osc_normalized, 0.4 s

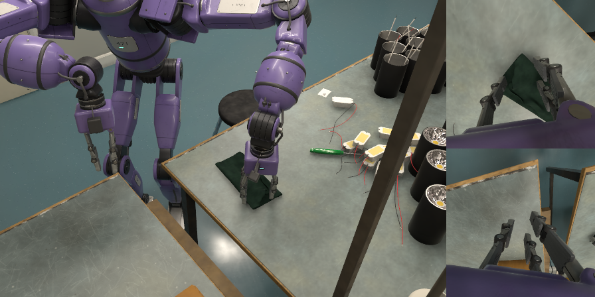R 543 71 159, 24 9 -97, -35 94 0, 30. L 488 487 29, 0 0 -100, 3 -100 0, 65. Camera 1321 472 965, -73 -8 -68, -11 99 0

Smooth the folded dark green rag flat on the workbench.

[0.000, 0.000, 0.000, 0.000, 0.000, 0.000, 0.54, -0.003, -0.045, -0.002, 0.000, 0.000, 0.000, 0.44]
